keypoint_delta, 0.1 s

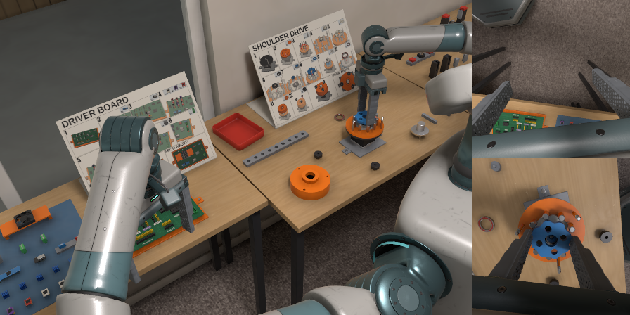R 340 928 1212, 0 100 0, 19 0 -98, 60. L -190 688 534, 0 100 0, -64 0 -77, 128. Base. Camera 1046, -5 66 75, 100 8 0

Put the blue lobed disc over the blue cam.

R500502500502501490498501510 L500500500
